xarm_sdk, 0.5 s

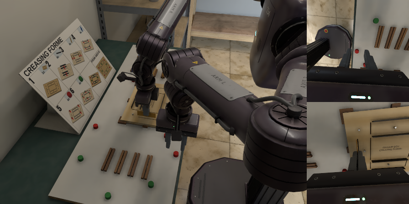R 470 95 69, 0 0 -100, 0 -100 0, 1. L 334 278 137, 0 0 -100, 100 0 0, 32. Base. Camera 295 738 733, 16 -72 -68, -98 -22 0
right.set_servo_cartesian([470.4, 95.5, 68.7, 179.9, 0.2, 0.0])
right.set_gripper_position(9)
left.set_servo_cartesian([334.3, 277.8, 136.9, 180.0, -0.1, 89.9])
left.set_gripper_position(249)
base.move(0.0, 0.0, 0.0)

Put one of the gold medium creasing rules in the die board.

right.set_servo_cartesian([471.1, 95.2, 59.8, 180.0, 0.1, -0.1])
right.set_gripper_position(1)
left.set_servo_cartesian([334.2, 278.0, 136.7, 180.0, -0.1, 90.0])
base.move(0.0, -0.1, 0.0)
